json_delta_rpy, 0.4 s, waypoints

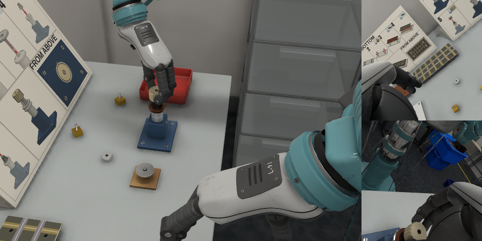R 510 -258 120, 0 0 -100, -59 80 0, 22, tips 16 28 124, 24 65 125, 6 65 125. L 387 135 228, 0 0 -100, -100 0 0, 96, tips 15 12 123, 21 -106 124, 4 -106 125. Base. Camera 427 378 614, 4 -75 -66, -100 -7 1

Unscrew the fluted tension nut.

{"right": {"position": {"x": 0.9, "y": 1.4, "z": 0.4}, "rotation": {"roll": -0.2, "pitch": -0.1, "yaw": -5.7}, "grip": 0.25, "thumb": {"thumb_x": 0.0, "thumb_y": -1.3, "thumb_z": 0.0}, "index": {"index_x": 0.1, "index_y": 1.2, "index_z": -0.2}, "middle": {"middle_x": 0.0, "middle_y": 1.1, "middle_z": 0.0}}, "left": {"position": {"x": 0.0, "y": 0.5, "z": 0.0}, "rotation": {"roll": -0.1, "pitch": 0.0, "yaw": 0.0}}, "base": {"forward": 0.1, "left": 0.1, "turn_left": 0.0}}
